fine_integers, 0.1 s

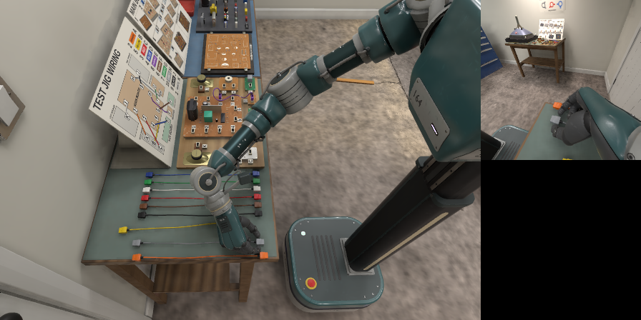R 394 111 794, -61 1 -79, 1 100 0, 12, tips 15 28 124, 15 66 125, 6 43 74, -10 40 66, -21 39 59. Base. Camera 455 369 1550, -3 -57 -82, -100 3 1
39367,11053,79433,-107,-24829,-35,1156,1543,2771,12427,1532,6553,12496,613,4301,7382,-977,4014,6614,-2112,3896,5946,0,0,0

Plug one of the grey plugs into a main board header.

39360,11052,79408,-106,-24830,-38,606,1543,3171,12427,1532,6253,12496,605,4314,7378,-978,4008,6635,-2105,3890,5913,3,14,0
